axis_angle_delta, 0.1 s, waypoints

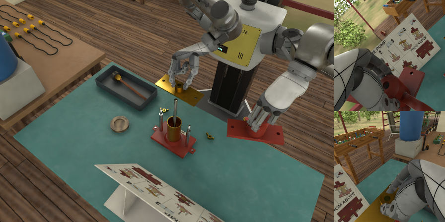R 615 20 329, 57 20 -80, 34 -94 0, 10, tips 16 32 134, 16 70 135, 7 49 68, -11 47 60. L 613 288 356, 0 0 -100, -98 17 0, 43, tips 14 -21 134, 25 -80 136, 6 -80 136, -11 -47 60. Base. Camera 1078 298 878, -50 -36 -79, -59 81 1

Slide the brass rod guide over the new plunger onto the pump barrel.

right position: 1.4 0.0 -1.4; rotation: 0.23 -0.94 0.26 0.8; gripper: 0.0; thumb: 0.2 3.4 -1.4; index: 0.7 -3.3 -1.5; middle: 0.0 0.0 0.0; ring: 0.0 -0.1 0.0
left position: -0.1 0.0 0.4; rotation: -0.74 0.68 -0.04 0.1; gripper: 2.9; thumb: 0.5 -3.6 -1.2; index: -0.2 2.0 -0.5; middle: 0.1 1.6 -0.5; ring: 0.0 0.1 0.0
base: 0.0 0.0 0.0
